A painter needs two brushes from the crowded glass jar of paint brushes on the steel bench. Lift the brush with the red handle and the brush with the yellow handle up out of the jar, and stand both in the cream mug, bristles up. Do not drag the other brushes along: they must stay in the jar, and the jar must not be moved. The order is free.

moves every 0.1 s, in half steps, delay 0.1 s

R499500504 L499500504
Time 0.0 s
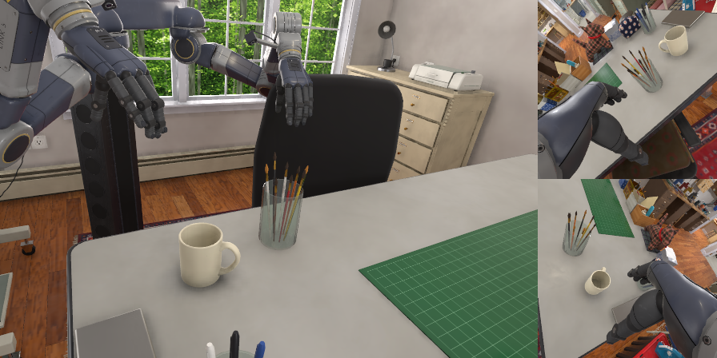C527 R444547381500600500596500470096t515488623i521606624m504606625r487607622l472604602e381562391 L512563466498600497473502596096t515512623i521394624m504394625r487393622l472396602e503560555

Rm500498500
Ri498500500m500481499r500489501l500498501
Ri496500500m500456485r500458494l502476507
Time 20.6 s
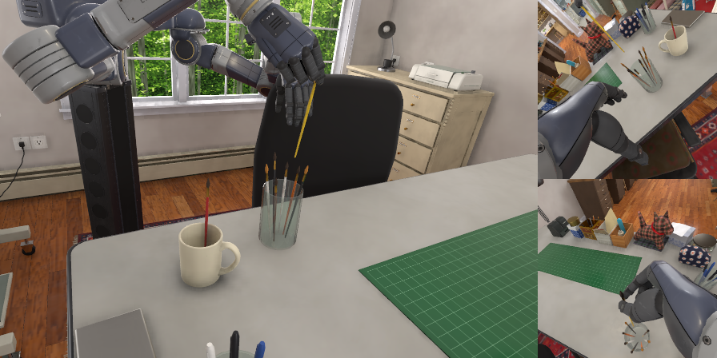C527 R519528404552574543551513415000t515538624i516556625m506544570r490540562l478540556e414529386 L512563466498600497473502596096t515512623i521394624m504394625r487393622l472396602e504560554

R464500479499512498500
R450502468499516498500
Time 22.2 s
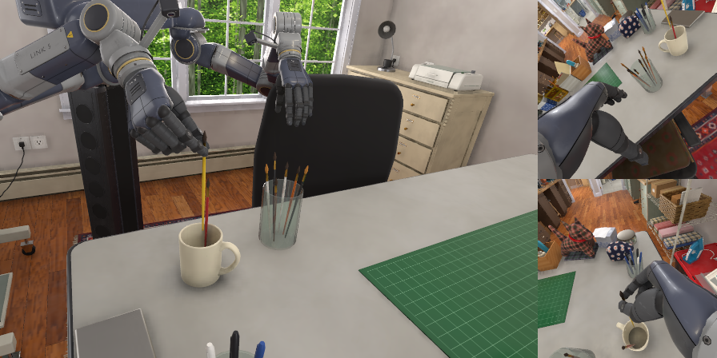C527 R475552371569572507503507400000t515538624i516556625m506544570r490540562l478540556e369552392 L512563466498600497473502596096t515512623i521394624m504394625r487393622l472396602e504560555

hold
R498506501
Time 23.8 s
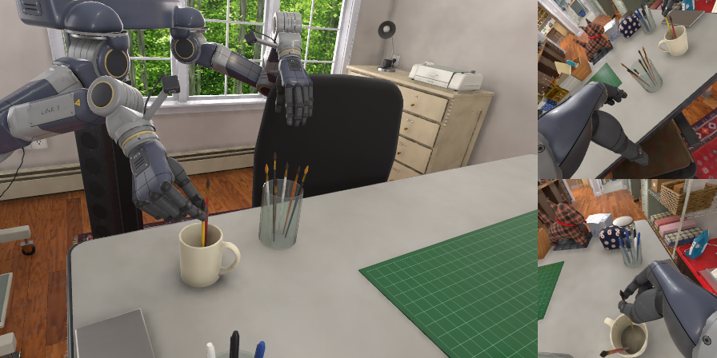C527 R475579369569572507504506400000t515538624i516556625m506544570r490540562l478540556e366570401 L512563466498600497473502596096t515512623i521394624m504394625r487393622l472396602e504559555

Rt500499500i500501500
Rt500498500i500502500
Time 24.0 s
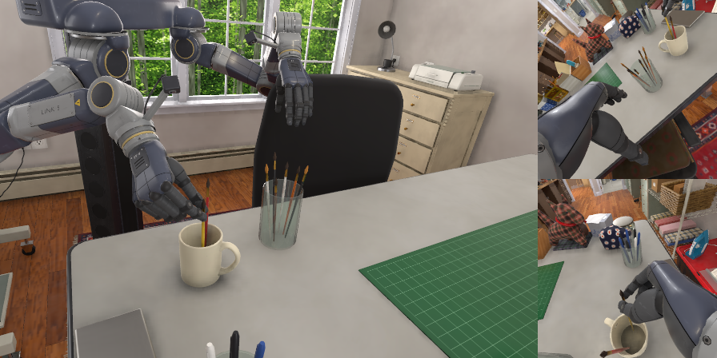C527 R475579369569572507504506400000t515537624i516556626m506544570r490540562l478540556e366570401 L512563466498600497473502596096t515512623i521394624m504394625r487393622l472396602e504559555

Rt500496500i500504500
Rt500495500i499505500
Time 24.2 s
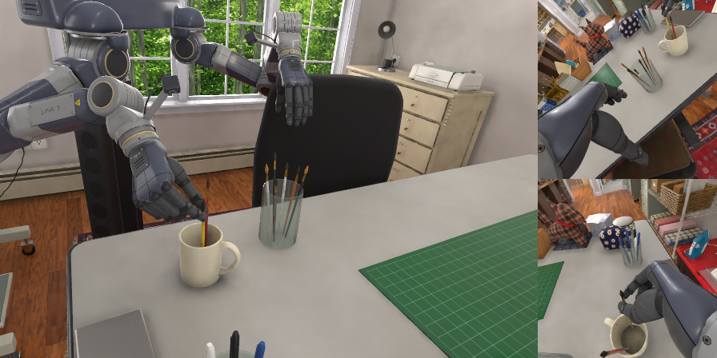C527 R475579369569572507504506400000t515536624i516558625m506544570r490540562l478540556e366570401 L512563466498600497473502596096t515512623i521394624m504394625r487393622l472396602e504559555

Rt500494500i499507500m500500502r500500502l500500501
Rl500500502
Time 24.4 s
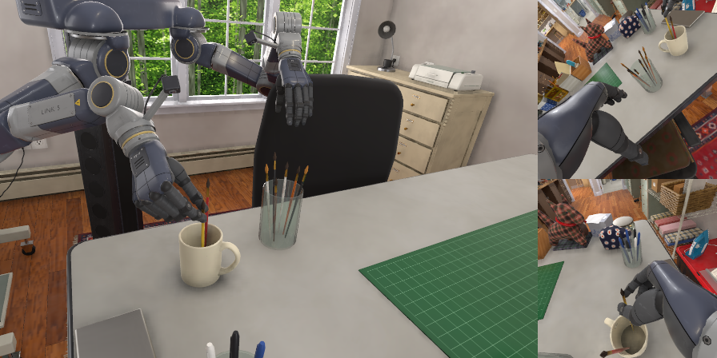C527 R475579369569572507504506400005t515532624i515561625m506544571r490540563l478540556e366570401 L512563466498600497473502596096t515512623i521394624m504394625r487393622l472396602e504559555

Rm500500502r500500502l500499503
Rt500498501m500500502r500500502
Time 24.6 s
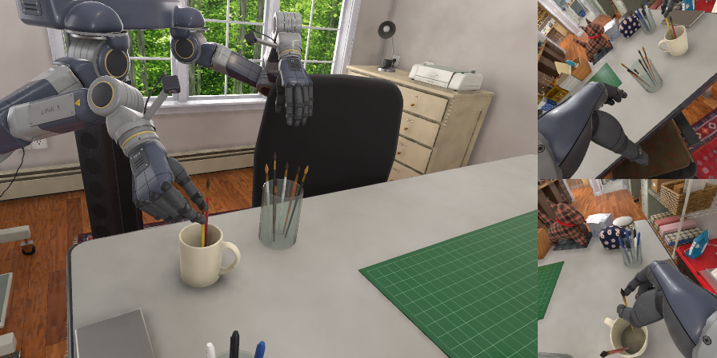C527 R475579369569572507504506400010t515529624i515565625m506544573r490540565l478539559e366570401 L512563466498600497473502596096t515512623i521394624m504394625r487393622l472396602e504559555

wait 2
R493492503
R487482501
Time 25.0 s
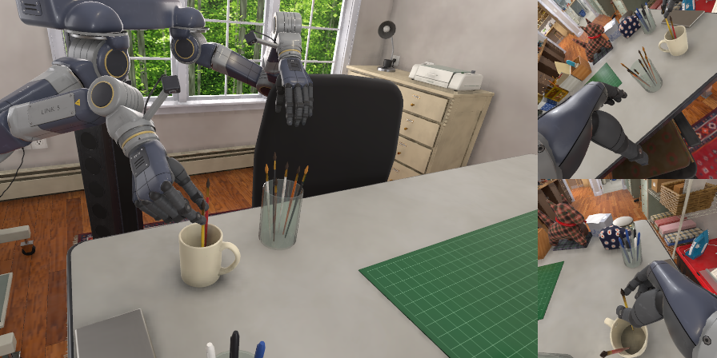C527 R475579369569572507504506400011t515528625i515565625m507544574r490540566l478539559e365570401 L512563466498600497473502596096t515512623i521394624m504394625r487393622l472396602e504559555

R475468500e484476498
R467456499
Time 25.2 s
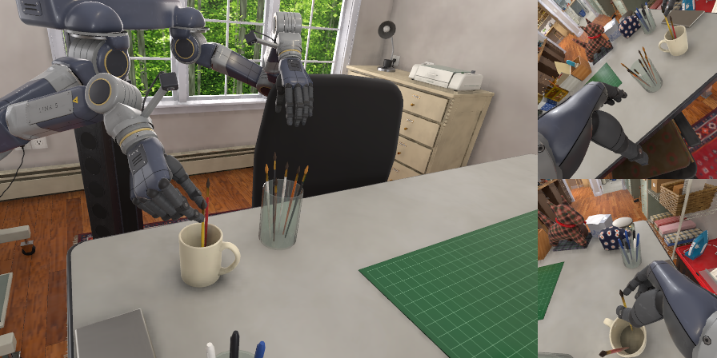C527 R474577368569572507504506400011t515528625i515565625m507544574r490540566l478539559e363567401 L512563466498600497473502596096t515512623i521394624m504394625r487393622l472396602e504560555

R462448497
R460444497500498500500t500497500i500503500e492500506
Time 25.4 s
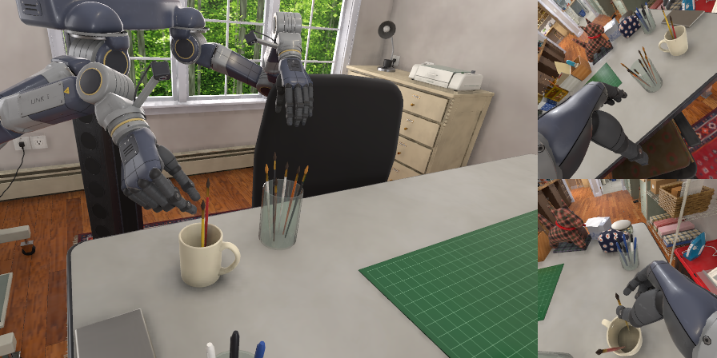C527 R470571368569572507504506400011t515529625i515565625m507544574r490540566l478539559e361565401 L512563466498600497473502596096t515512623i521394624m504394625r487393622l472396602e504560555

R457446498t500491500i500510500e504522509
R453448497i500509500e508528508
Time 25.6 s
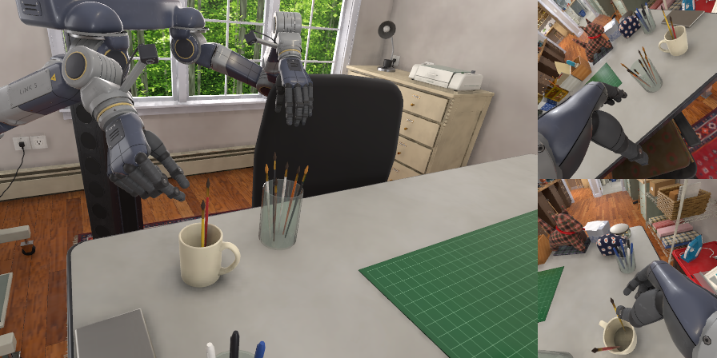C527 R465565367569572507504506400013t515527625i515566625m506544574r490540566l478539559e361567403 L512563466498600497473502596096t515512623i521394624m504394625r487393622l472396602e504559555

R443444497e513528507
R435440495e516528504
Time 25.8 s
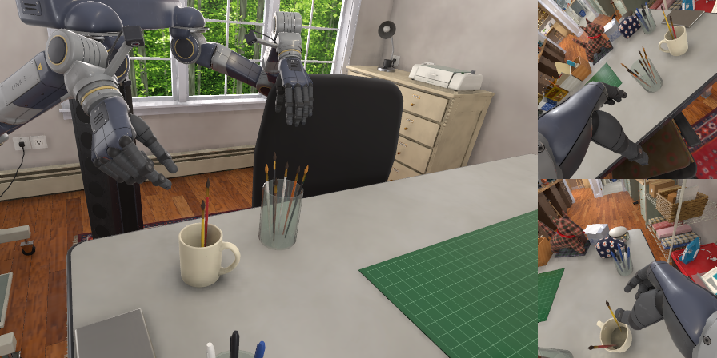C527 R460559367569572507504506400023t515521625i515573626m506544574r490540566l478539559e362570404 L512563466498600497473502596096t515512623i521394624m504394625r487393622l472396602e504559555

R437446496e521520499
R447456498e522514495
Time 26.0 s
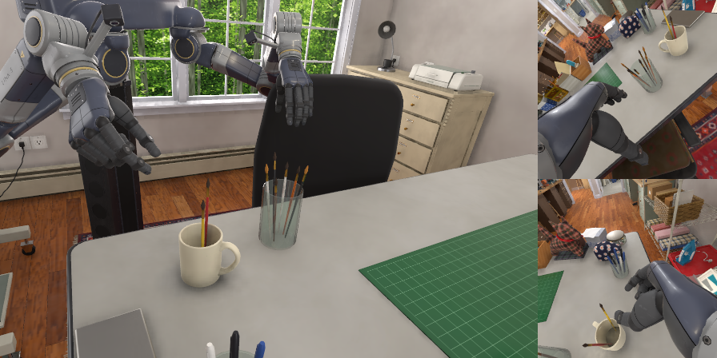C527 R453553366569572507504506400024t515520625i515574626m506544574r490540566l478539559e364572404 L512563466498600497473502596096t515512623i521394624m504394625r487393622l472396602e504559555

R464470498e516506493
R480482499e510502494
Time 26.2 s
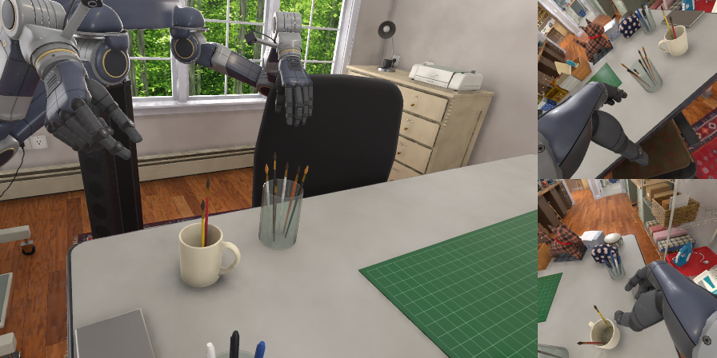C527 R447548366569572507504506400024t515520625i515574626m506544574r490540566l478539559e365573403 L512563466498600497473502596096t515512623i521394624m504394625r487393622l472396602e504559555

R491492502e507502496
hold
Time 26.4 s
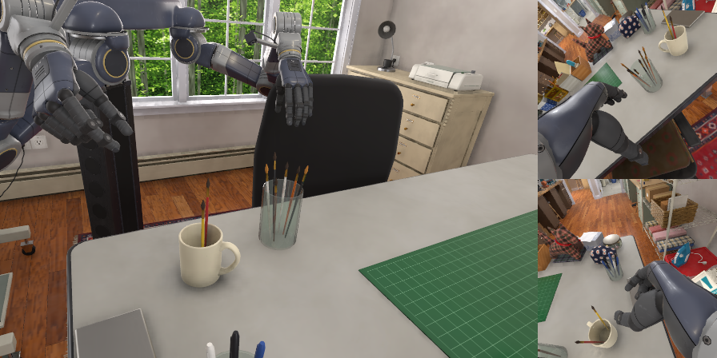C527 R446547365569572507505506400024t515520625i515574626m506544574r490540566l478539559e366573403 L512563466498600497473502596096t515512623i521394624m504394625r487393622l472396602e504559555

hold
hold
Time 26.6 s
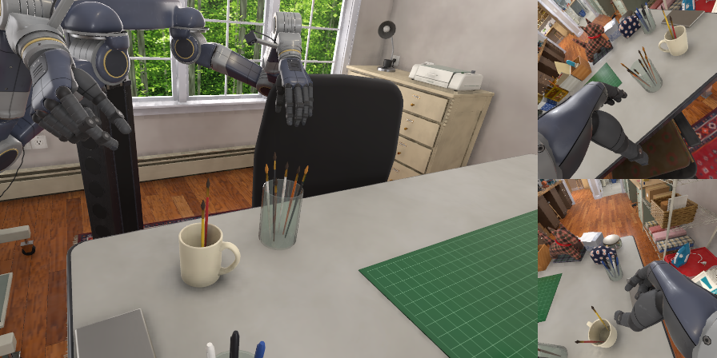C527 R446547365569572508505506400024t515520625i515574626m506544574r490540566l478539559e366574403 L512563466498600497473502596096t515512623i521394624m504394625r487393622l472396602e504559555

hold
hold
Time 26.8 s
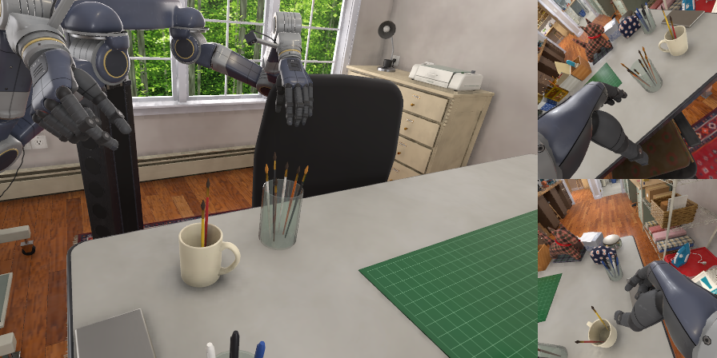C527 R446547365569572507505506400024t515520625i515574626m506544574r490540566l478539559e366573403 L512563466498600497473502596096t515512623i521394624m504394625r487393622l472396602e504559555

hold
hold
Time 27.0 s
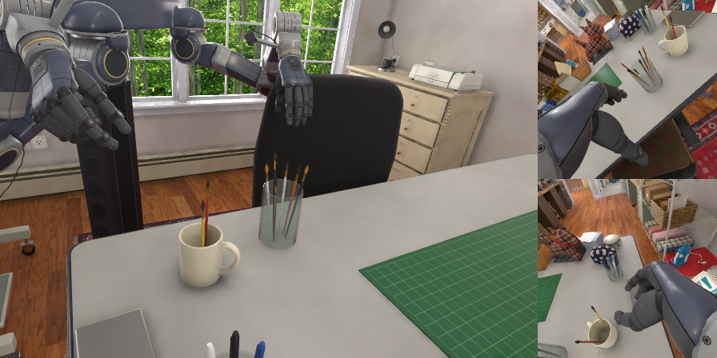C527 R446547365569572507505506400024t515520625i515574626m506544574r490540566l478539559e366573403 L512563466498600497473502596096t515512623i521394624m504394625r487393622l472396602e504559555

hold
hold
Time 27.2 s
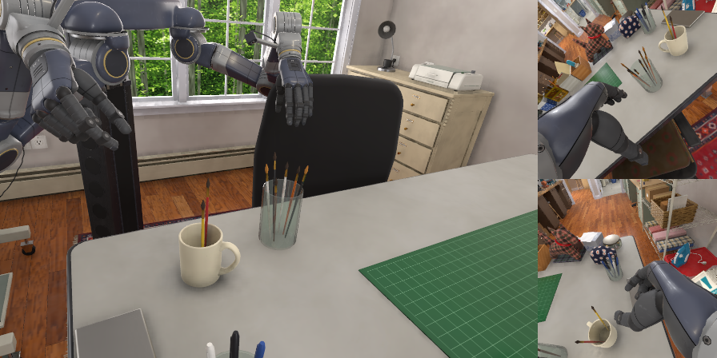C527 R446547365569572507504506400024t515520625i515574626m506544574r490540566l478539559e366573403 L512563466498600497473502596096t515512623i521394624m504394625r487393622l472396602e504559555

done
